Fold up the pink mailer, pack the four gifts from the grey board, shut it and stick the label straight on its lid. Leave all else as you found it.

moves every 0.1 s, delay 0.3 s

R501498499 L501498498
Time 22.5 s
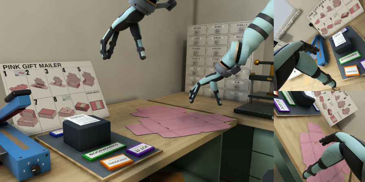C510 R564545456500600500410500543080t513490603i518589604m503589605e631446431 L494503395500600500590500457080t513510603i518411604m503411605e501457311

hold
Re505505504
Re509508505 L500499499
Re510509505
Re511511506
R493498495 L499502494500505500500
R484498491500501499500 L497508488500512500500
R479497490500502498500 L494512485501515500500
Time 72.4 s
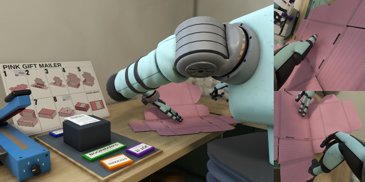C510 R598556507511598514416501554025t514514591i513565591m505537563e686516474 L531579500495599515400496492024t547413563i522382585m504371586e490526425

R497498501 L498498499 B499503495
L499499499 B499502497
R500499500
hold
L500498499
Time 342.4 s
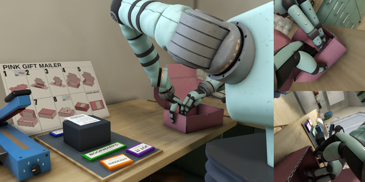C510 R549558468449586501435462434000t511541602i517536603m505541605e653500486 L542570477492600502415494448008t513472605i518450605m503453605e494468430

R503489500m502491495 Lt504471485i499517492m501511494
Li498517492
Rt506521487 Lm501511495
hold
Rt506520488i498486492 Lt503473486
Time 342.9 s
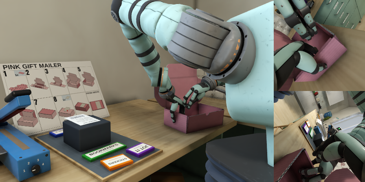C510 R552552469449586501435462434000t510543601i517536603m502540604e655496486 L542569477492600502415494448003t513469604i517453604m504453605e494468430

R509496503499503500500t505516491i499490494m502494496
R523492511497509499500t503498500i500505501m501504500
R532490516496513498500t502477504i501522503m500517501 L499498499
R536489518496515498500t502470505i501524503m500518501 L496498500500501500500
R537489519496515498500t502472505m501518501 L494499501500502500500
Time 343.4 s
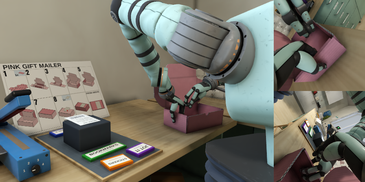C510 R556551471449586503431461439000t511545600i517536603m502542605e661494485 L542569477492600502415495448003t513469604i517453604m503453605e494468430

R536490519496514498500t502482502i500515501m502511500 L494500501
R535490519496514498500 L494499501500502500500
R534489519496514498500 L494498502
R530490520496514499500t500499500 L495498502500501500500
R526493521497515500500 L495498501500502500500
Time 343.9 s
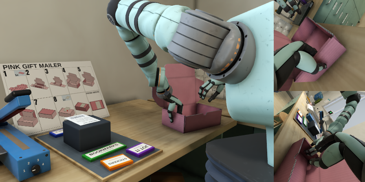C510 R577546483454588510416460464033t513516605i518562606m503563605e681486475 L539569478492600502413494450003t513469604i517453604m503453605e490471428

R523495523498515500500 L494499501500502500500
R522495524498515500500 L493499501500502500500
R521495524498515500500 L493500501
R520495524498515500500 L493500501500502500500
R520495525498515500500 L493499501
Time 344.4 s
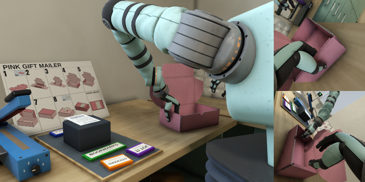C510 R592542496458589517409459492035t513515605i518563606m504563605e693482466 L536569480493600502412494454003t513469604i517453604m503453605e487474427

R519494525498516501500 L493499501500501500500
R519494525498516501500 L494498501500502500500
R520494525498515500500 L494498501501502500500
R515495518499512500500 L495499501
R507496507 L497499500
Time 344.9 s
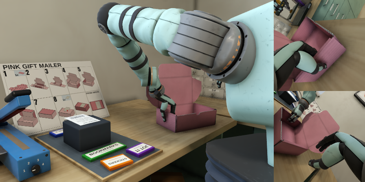C510 R603540511463590525412458521035t513515605i518563606m504563605e696479461 L532569481493600502410495457003t513469604i517453604m503453605e484477425

L499498499
Lt503473486m501512493
hold
hold
hold
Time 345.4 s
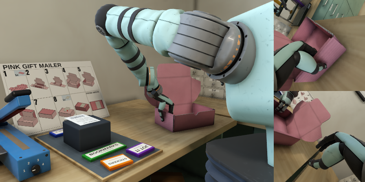C510 R608539516466590527414458531035t513515605i518563606m504563605e697477460 L531569481493600503410495457003t513469604i517453604m503453605e483477425

R498499498
hold
hold
hold
L500497499t501485494i500509496m502506497
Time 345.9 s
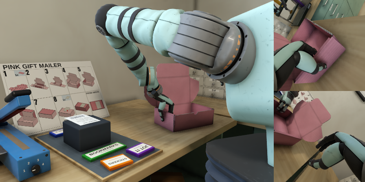C510 R607539516466590527414458530035t513515605i518563606m504563605e697477460 L531569481493600503410495457003t513469604i517453604m501453605e483477425

L500495499t500499500i500501500m500501500
L500491499t500501500i500499500m500499500
L499487498t500501500i500498500m499498500
L499481498t500501499i500498499m500498499
L500475498t500502500i500497500m500497500
L500472499t500509500i500491500m500491500
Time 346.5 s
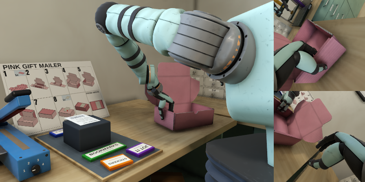C510 R607539516466590527414458530035t513515605i518563606m504563605e697477460 L531566481493600503410495457007t513471604i517451605m501452605e483475424

L499473499t500514500i500485501m501486500
R499498499 L492481495502494497500t500517500i500481500m501483500
L483489490504488494500t500518500i501481500m502481500
L478494489505486493500t500517500i501483500m501483500
L478495489506485493500i501490500m501488500
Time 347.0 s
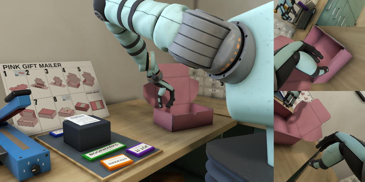C510 R608539516466590527414458530035t513515605i518563606m504563605e696477461 L530553481494600504411497454033t513483604i517437605m502438605e481467418

L480494489505485493500t500507500i500496500
L482494489505485493500
L481494489506485493500
L481494489506486493500
L480494488505486493500
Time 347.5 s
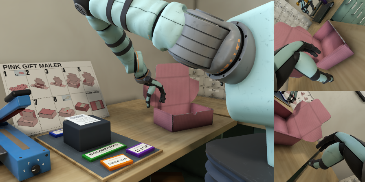C510 R607539516466590527414458530035t513515605i518563606m504563605e697477461 L519551476505599515429514431067t513500604i518421605m503421605e471466404

L479495488505485493500
L480495489505485493500
L481495490505485494500
L479496494503485497500
L477497498500485499500
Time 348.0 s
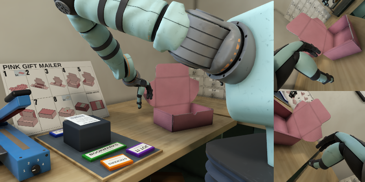C510 R607539516466590527414458530035t513515605i518563606m504563605e696477461 L508548470513595528454530416067t512501604i518421605m503421605e464468388

L476498502498485500500
L476498504498485501500e504491504
L476498503498484501500e503494503
L475499501498484501500e503495503
L475500501498484501500e502497503
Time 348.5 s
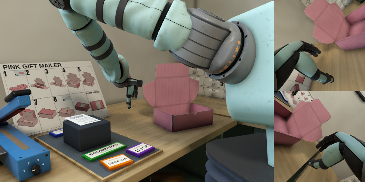C510 R607539516466590527414458530035t513515605i518563606m504563605e696477461 L495547470507595531482532407067t513501604i518421605m503421605e464465384

L476498503498484500500e502498504
L475498502498484500500e502498504
L475498501498484501500e501499503
L476496501499485501500e501499503
L475496501498485501500e501499504
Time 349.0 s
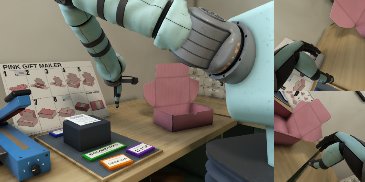C510 R607539516466590527414458530035t513515605i518563606m504563605e696477461 L480547471498596528511528405067t513501604i518421605m503421605e465463384

L475499501496484499500e502499508
L475502501494484497500e504497512
L474503500493484496500e505497513
L473503500493484496500e505498514
L474502500493485496500e505498514
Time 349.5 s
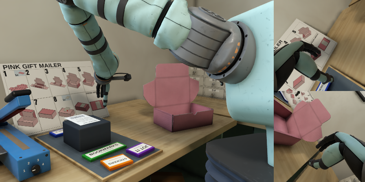C510 R607539516466590528414458530035t513515605i518563606m504563605e696477461 L466548472492598519540521411067t513501604i518421605m503421605e466463386

L475502499493485496500e505499515
L476503498493484496500e504502515
L478505498493485496500e502506514
L485512497496490498500e498512510
L493518496499495500500e494517506
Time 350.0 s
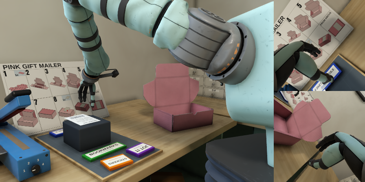C510 R607539516466590527414458530035t513515605i518563606m504563605e696477461 L451550472498600504566505425067t513501604i518421605m503421605e468462393

L496520495e493520503
L497519495500498500500e494518502
L499512497
hold
hold
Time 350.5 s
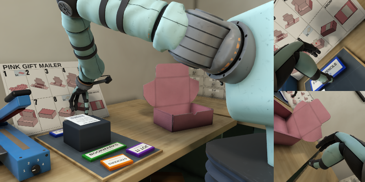C510 R607540516466590527414459531035t513515605i518563606m504563605e696477461 L446561470500600499574500433067t513501604i518421605m503421605e465471395

hold
L500498499
hold
L500503499t500497500i500502500m500501500
L499510500t500492501i500506501m500503500e497512502
L499514500t500497500i500503500e495518501
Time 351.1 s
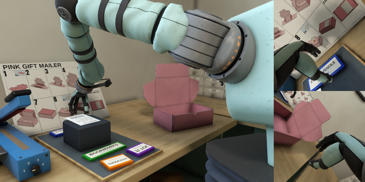C510 R607539516466590527414458530035t513515605i518563606m504563605e696477461 L446561470500600500574500433067t513501604i518421605m503421605e465471395

L499515499501501501500t500494500i500504500e495518501
L499515498t500501500i500499500e497517500
L499514497500501500500i500499500m500501500e497517500
L499511498e497514500
hold
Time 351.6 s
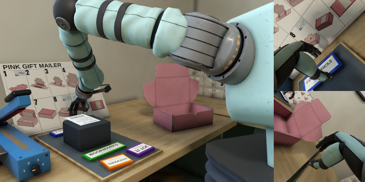C510 R607539516466590527414459530035t513515605i518563606m504563605e696477460 L445568470499600500574501433057t513495605i518426605m503424605e463479395

hold
hold
hold
L500499499
L499500499
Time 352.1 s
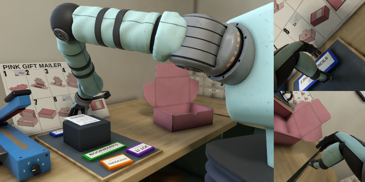C510 R607539516466590527414459530035t513515605i518563606m504563605e696477460 L445572470499600500573500432060t512497605i518425605m503424605e462483395

hold
L501500500
L501501500
hold
L500500499
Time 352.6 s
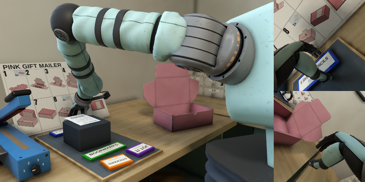C510 R607539516466590527414458530035t513515605i518563606m504563605e696477461 L445573470499600500573501432060t512497605i518425605m503424605e462483395

L500501499
L501501499
L500500499
L500501499
L500498499
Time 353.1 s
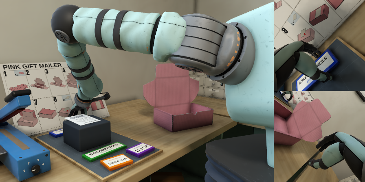C510 R607539516466590527414458530035t513515605i518563606m504563605e696477461 L445574470499600500573501432060t512497605i518425605m503424605e462484395

hold
L500499499
hold
hold
hold
Lt500496500i500505500m500505500
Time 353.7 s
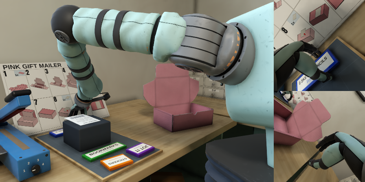C510 R607539516466590527414458530035t513515605i518563606m504563605e696477461 L444574470499600500573501432060t512497605i518425605m503424605e462484395

L501498499
Li500505500m500505500
Lt500496500i500505500m500505500
Li500505500m500505500
Lt500496500i500505500m500505500
Li500505500m500505500
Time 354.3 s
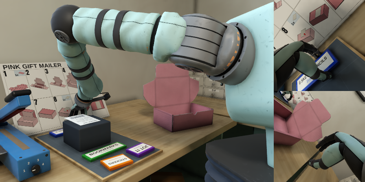C510 R607539516466590527414458530035t513515605i518563606m504563605e696477461 L445574470499600500573501432050t513493605i518430605m503430605e462484395

Lt500501500i500501500m501500500
Lt501490499i500506499m500502499
Lt501479497i500512498m500505499
Lt502471494i500517496m500509498
L500496499
L500493499t502472494i499519496m500511498
L501491500
L502490501
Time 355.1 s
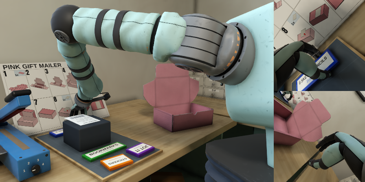C510 R607539516466590527414458530035t513515605i518563606m504563605e696477461 L445574470499600500573501432042t513490604i518435605m503434605e462483395

L503491502t502471493
L504492503
L504492503
L504492504
L504494503
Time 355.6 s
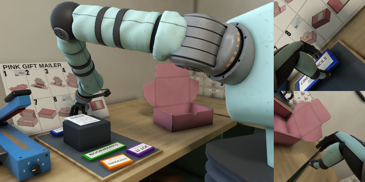C510 R607539516466590527414458530035t513515605i518563606m504563605e696477461 L445570471499600500573501432042t513490605i517435605m503435605e462482395

hold
hold
L500498499
hold
L507496505
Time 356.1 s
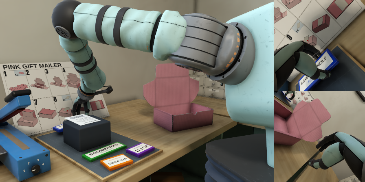C510 R607539516466590527414458530035t513515605i518563606m504563605e696477461 L447568473499600500573501432042t513490605i517435605m503435605e463481395

L518492515
L526488522500501500500
L529487524
L529487525500501499500e514495526
L528488525
L527488515501501500500
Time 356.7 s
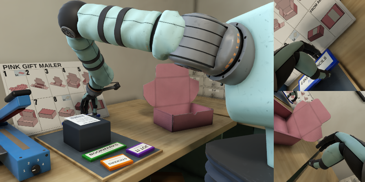C510 R607539516466590527414459530035t513515605i518563606m504563605e696477461 L457564482499600500573501431042t513490605i517435605m503435605e466480403

L527488499501502500500
L527488489500503500500
L526488487500503500500
L526488488500503500500
L528489488500503500500
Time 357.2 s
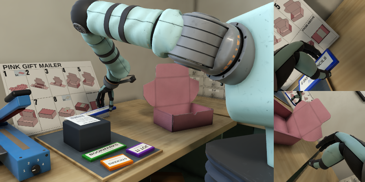C510 R607539516466590527414458530035t513515605i518563606m504563605e697477460 L472558487500600500571500429042t513490605i517435605m503435605e470475408

L529491486499503499500
L530494484499503499500e504491501
L529495482500503500500e505492503
L529495482500503500500e504493502
L529495482499503500500
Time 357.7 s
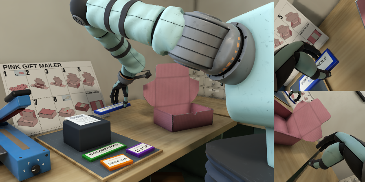C510 R607539516466590527414458530035t513515605i518563606m504563605e696477461 L488554480500600501566500425042t513490605i517435605m503435605e471470407

L530496482499503500500
L532495482500503499500
L532496480500503499500
L533497490499503500500
L533497508499502500500
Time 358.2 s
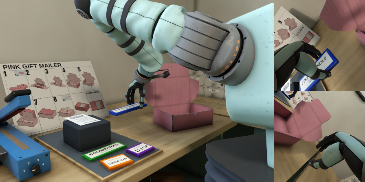C510 R607539516466590527414458530035t513515605i518563606m504563605e696477460 L505552470500600501562501421042t513490605i517435605m503435605e473467408

L533498519500502500500
L532498521500503500500
L532498520500503500500e526500525
L533497520500503499500t501472494m501511497e529500524
L534497521500503499500
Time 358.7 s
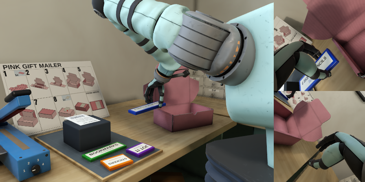C510 R607539516466590527414458531035t513515605i518563606m504563605e696477461 L523551475499600500558500418042t513490605i517435605m503435605e485466421

L534497522501503500500
L532498521501503500500
L529500519
L527502518501502499500
L527504518501503500500
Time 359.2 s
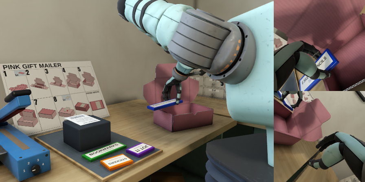C510 R607539516466590527414458531035t513515605i518563606m504563605e696477461 L542551487500600500554500416042t512490605i518435605m504435605e501467434

L528505517501503500500
L528504517
L522502514501502499500
L509500506
hold
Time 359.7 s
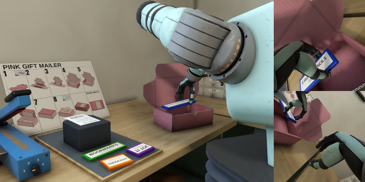C510 R607539516466590527414458530035t513515605i518563606m504563605e696477461 L559554498500600500550500414042t512490605i518435605m504435605e515473441

hold
hold
hold
hold
L499498499
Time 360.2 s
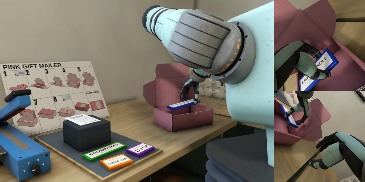C510 R607539516466590527414458530035t513515605i518563606m504563605e696477461 L561554500501600501549500413042t512490605i518435605m504435605e517475442

hold
hold
L498508499
L497517500t503471493
L497520500
L498521499
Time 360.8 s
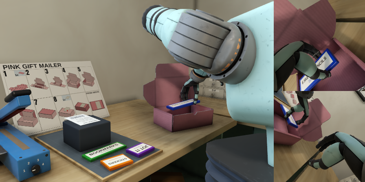C510 R607539516466590527414458530035t513515605i518563606m504563605e696477461 L561554500501600501549500413042t512490605i518435605m504435605e517476442

L498521499
L498520498
L499520498
L500518500
L500510499
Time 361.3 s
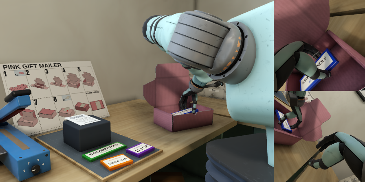C510 R607539516466590527414458530035t513515605i518563606m504563605e696477461 L560567501501600500549500413042t513490605i518435605m504435605e518485444

L500502498
hold
hold
hold
L499499499
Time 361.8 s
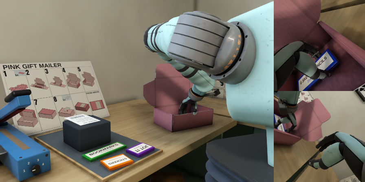C510 R607539516466590527414458530035t513515605i518563606m504563605e696477461 L560574501500600501549500413042t513490605i518435605m504435605e519489445

L499500499
L499500499
L499500499
L499500498
L499500498
L499500499
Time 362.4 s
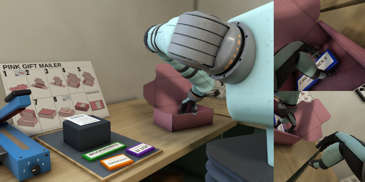C510 R607539516466590527414458530035t513515605i518563606m504563605e696477461 L560575501500600501549500413042t513490605i518435605m504435605e519490445

L499500500
hold
L499500498500500500500
L499501498
L499498499
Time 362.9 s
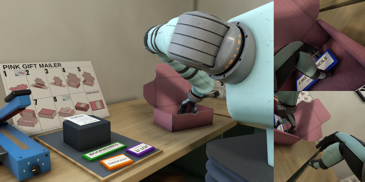C510 R607539516466590527414458530035t513515605i518563606m504563605e696477461 L559575501500600501549500413042t513490605i518435605m504435605e519490445

hold
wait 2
L500498498
hold
Lt502475495i500516497m499509497
Lt501490499i500507499m500504499
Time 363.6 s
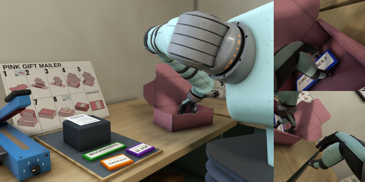C510 R607539516466590527414458530035t513515605i518563606m504563605e696477461 L559575501500600500549500413042t513490605i518435605m504435605e518490445

Lt500501500i500499500m501500500
Lt500501500m501499500
Lt500501500i500498500m500498500
Lt500501500i500498500m500497500
Lt500504500i500495500m500495500
Lt500506500i500492500m500492500
Lt500504500m500494500
Lt500501500i500496500
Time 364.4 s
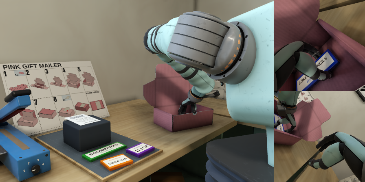C510 R607539516466590527414458530035t513515605i518563606m504563605e696477461 L559575501500600500549500413048t513493605i518433605m504432605e518490445

hold
L499498498
L499497498
hold
L500497499
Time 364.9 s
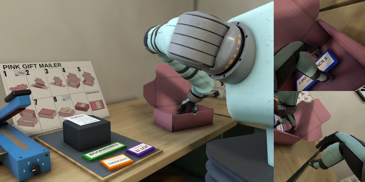C510 R607539516466590527414458530035t513515605i518563606m504563605e696477461 L559575501500600500549500413059t513497605i518425605m504426605e518490445

L500491499
L499483499
L499473498
L499465497
L495458495
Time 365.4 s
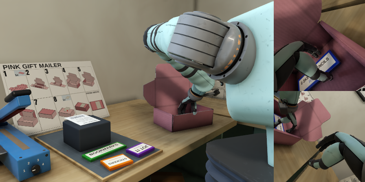C510 R607539516466590527414458530035t513515605i518563606m504563605e696477461 L559571501500600501549500413058t513497605i518425605m504426605e518487444

L492455493
L493469494
L497488497
L499497499
hold
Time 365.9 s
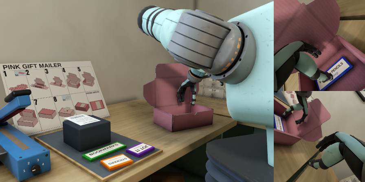C510 R607539516466590527414458530035t513515605i518563606m504563605e696477461 L557552499501600501549501413058t513497605i518425605m504426605e512474441

hold
B497494504
B492482512
B487469520
L506497499500500501500 B483458527
